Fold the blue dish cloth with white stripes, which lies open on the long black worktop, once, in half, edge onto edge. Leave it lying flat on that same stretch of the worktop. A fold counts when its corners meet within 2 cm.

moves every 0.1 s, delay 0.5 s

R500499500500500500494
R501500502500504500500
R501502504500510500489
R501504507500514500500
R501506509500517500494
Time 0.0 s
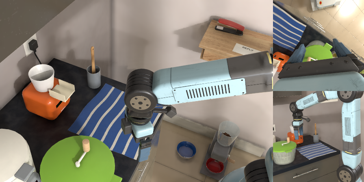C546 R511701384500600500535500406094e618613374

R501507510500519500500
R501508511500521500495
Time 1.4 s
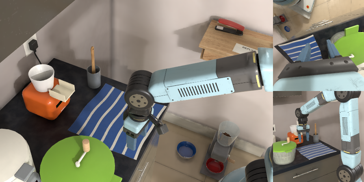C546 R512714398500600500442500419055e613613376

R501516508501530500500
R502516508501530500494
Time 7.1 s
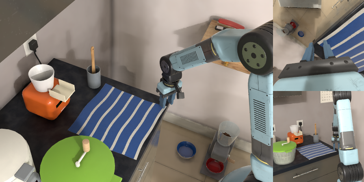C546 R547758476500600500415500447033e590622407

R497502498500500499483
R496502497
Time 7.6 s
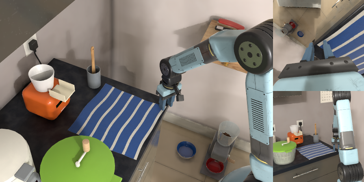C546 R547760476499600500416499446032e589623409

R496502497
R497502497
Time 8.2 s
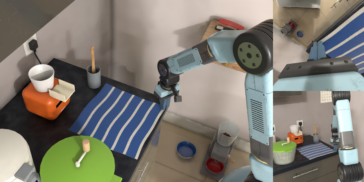C546 R545760474500600500416500446002e588623408

R497489500499499500500
R493477500500497500500
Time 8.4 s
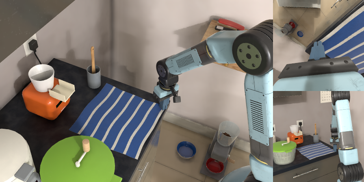C546 R544760474500600500415500447002e587623408

R486463497500492501500
R480456492500487500500
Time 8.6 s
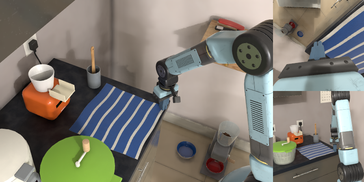C546 R544760474500600500415500447002e587623408

R477455484500482500500
R474460476500479500500
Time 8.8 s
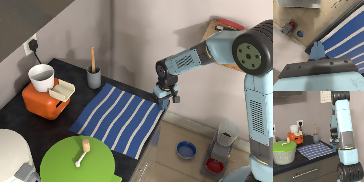C546 R544760474500600500416500446002e587623408

R472466469500477500500
R472473463500476500500
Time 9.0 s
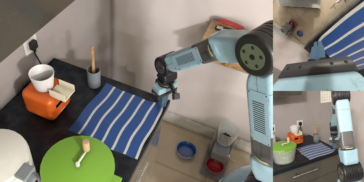C546 R542754474500600500417500444002e589622406

R473481457499474500500
R475488454499474500500
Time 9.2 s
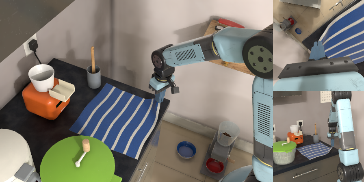C546 R537745471500600500424500435002e592620402

R477497452500475500500
R480503450500475500500
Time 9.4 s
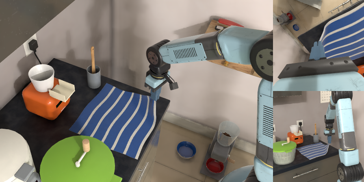C546 R531737466500600500435500424002e595618398

R483511451500477500500
R487518454499479500500
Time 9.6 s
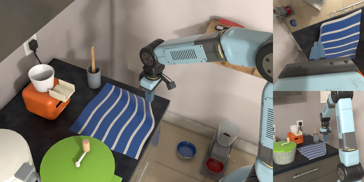C546 R525732458500600500450500413002e596617394

R493521462499481500500
R496519473500485500500
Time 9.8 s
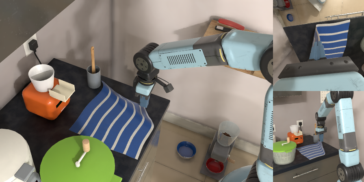C546 R520730448500600500468500405002e598617391

R499511486500492501500
R500503495
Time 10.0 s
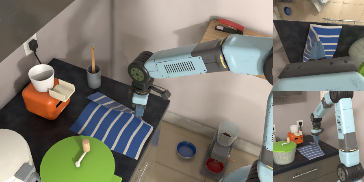C546 R515731437500600500485500401002e598616389

hold
R500498500500500500500
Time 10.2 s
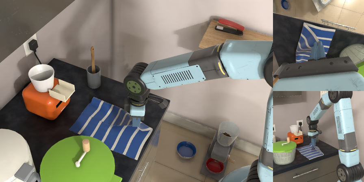C546 R513736428500600500500500400002e597616387

hold
R501502498
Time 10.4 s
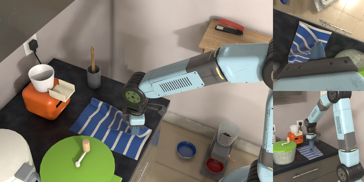C546 R512740423500600500510500400002e595617387

R501509494
R501517489
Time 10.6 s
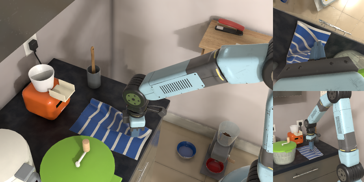C546 R512740422500600500511500401002e595617387

R502522487
R503523489
R502521491
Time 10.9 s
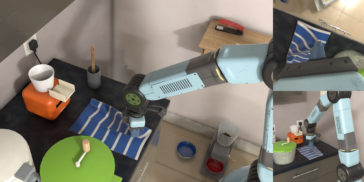C546 R512740422500600500511500401002e595617387

R501515494500501500500
R501508497
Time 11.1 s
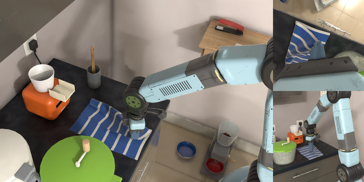C546 R512743421500600500511500401002e595617387

hold
R501499500
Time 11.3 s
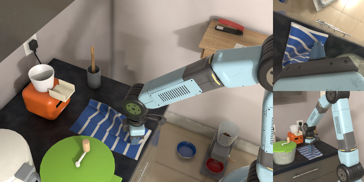C546 R512748418500600500511500401002e592617387

R501498500
hold
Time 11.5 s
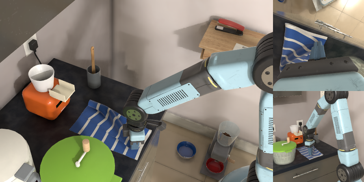C546 R513753416500600500511500401002e590618388

hold
hold
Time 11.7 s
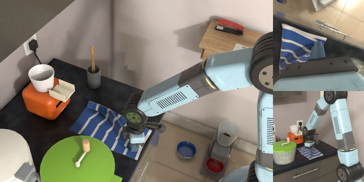C546 R513754416500600500510500400002e589618388

hold
R502505498e498501505
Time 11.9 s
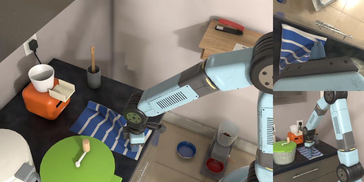C546 R513754416500600500510500400002e589618388

R503510497
R503511497
R502508497500500500520
R501504499
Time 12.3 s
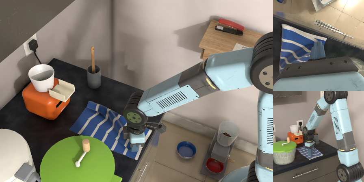C546 R513754416500600500510500400002e589618388

hold
hold
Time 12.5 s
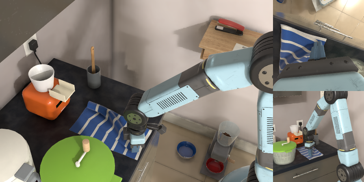C546 R513756415500600500510500400002e589619389

hold
hold
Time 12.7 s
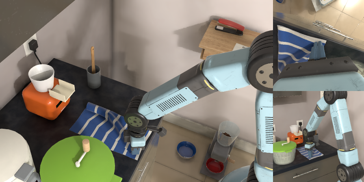C546 R514758415500600500510500400002e587619390

hold
hold
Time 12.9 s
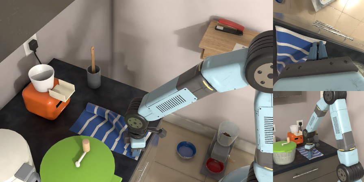C546 R514759414500600500510500400013e587619390

R498486502
R494474506500500500504
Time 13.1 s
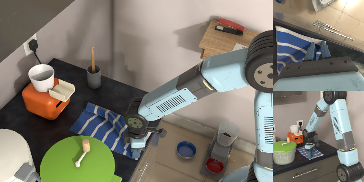C546 R514759414500600500510500400022e586619390

R484470515500504500500
R472474524500510500506
R464482530500515500500
R462489532500517500500
R460496533500519500500
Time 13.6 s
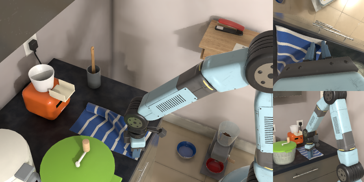C546 R513757415500600500510500400022e587619390

R460498534500521500504
R460499534500522501500
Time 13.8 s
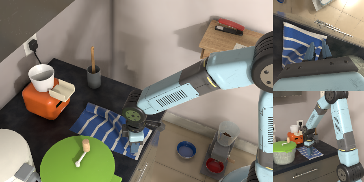C546 R511751417500600500508500400026e589618389

R461500534500521501500
R462501532500520500500
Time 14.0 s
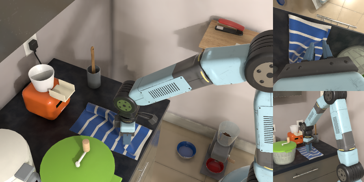C546 R503746424500600500497500400028e585620391

R464503531500519500500
R472505524501516501500
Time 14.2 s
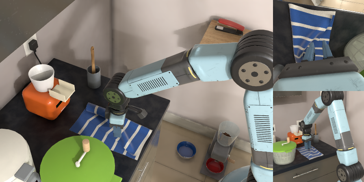C546 R495746431500600500484500401028e578623395

R481506517501513501500
R490503508
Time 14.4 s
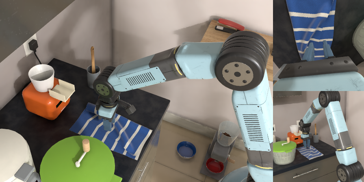C546 R486746438500600500468500405032e571627398

R497500504500503500500
hold
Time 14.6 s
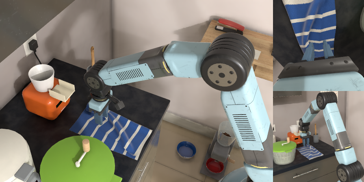C546 R478746445501600499454500411032e563631401

hold
hold
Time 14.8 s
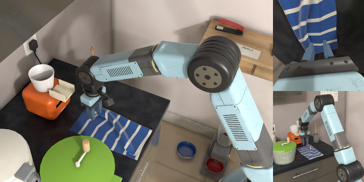C546 R472747451501600500443500418032e557635404

hold
R500513500499500501500
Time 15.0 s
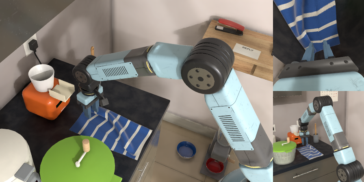C546 R469749453500600500438500421032e555637405

R500526500
R501529500499501501500
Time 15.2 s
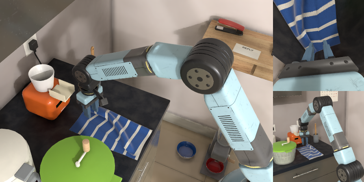C546 R469748453501600500438500422032e555638405

R501520500499501501492
R502512502
R503504503500500501484
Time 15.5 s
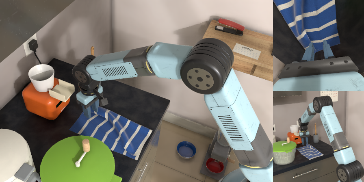C546 R469748453500600500438500422032e555637405

R503500503
R503500503500500500492
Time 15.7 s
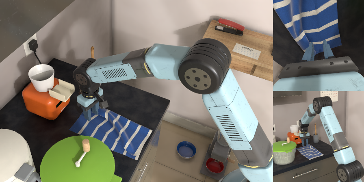C546 R469754453500600499438499422032e553639406

R503500504
R503500503500499500495
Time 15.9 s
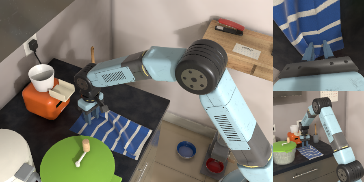C546 R469759453499600498437498422032e551641407

R504500504
R503500504
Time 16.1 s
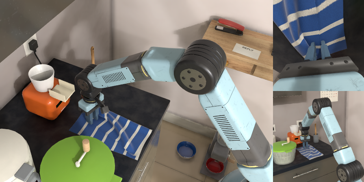C546 R470760454499600498437498422016e551641408

R503500503
hold
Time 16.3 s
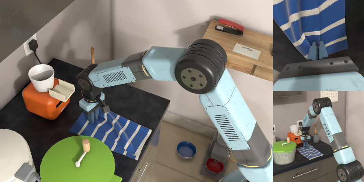C546 R470760454499600499437498423007e552641408

R501499501
R500497500
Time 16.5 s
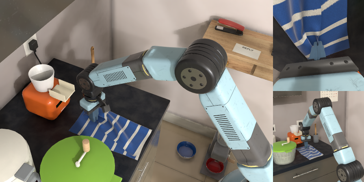C546 R471760455499600499437498422002e552641408

R498489495500497500500
R494481488500493500500
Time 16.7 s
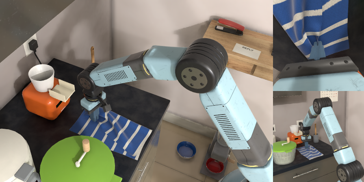C546 R472760456499600499438498422002e552640408

R488479479501490499500
R484485471501489499500e499498491
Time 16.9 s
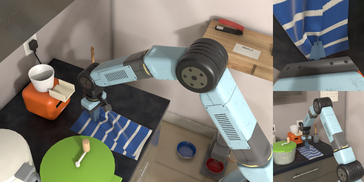C546 R472760456499600499438498422002e552640409

R483493468501489499500
R485499474500491500500
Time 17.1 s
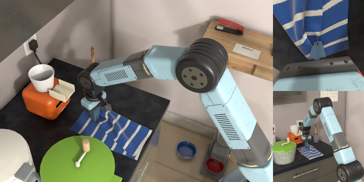C546 R472760456499600499438498422002e552640409

R491502484500494500500
R498500495
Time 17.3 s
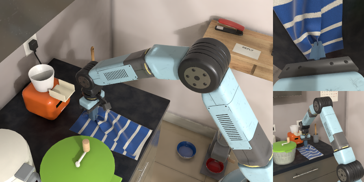C546 R470755453499600499443498418002e553639407

hold
hold
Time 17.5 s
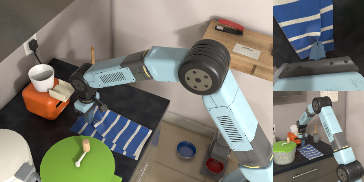C546 R466753446500600500450500414002e553639405

R497504497
R493509494
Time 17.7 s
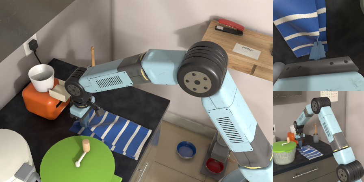C546 R463753441500600500455500411002e552639403

R493512495
R497510498500500500520
R500505499
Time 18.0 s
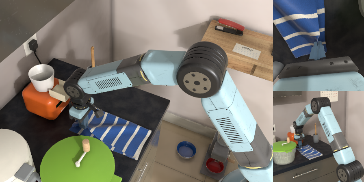C546 R463753441500600500456500410002e552639403

hold
hold
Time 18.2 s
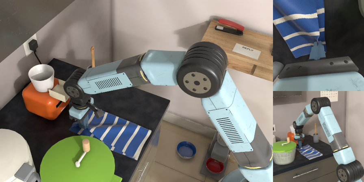C546 R462754440500600500456500410002e551639403

hold
hold
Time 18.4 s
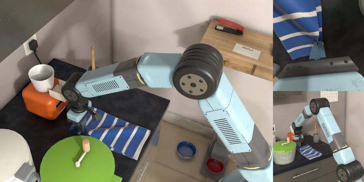C546 R461757439500600500456500410002e549641403

hold
hold
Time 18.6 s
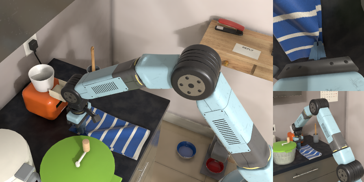C546 R460759439501600500456500410008e548642403

R502485500
R506470501500500501504
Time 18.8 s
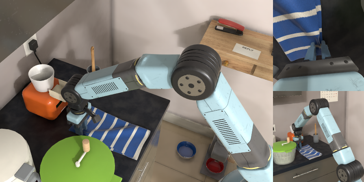C546 R461759439500600500456500410022e548642403

R514459501
R523457501500501500506
R532459500500504499500
R538463499500507500500
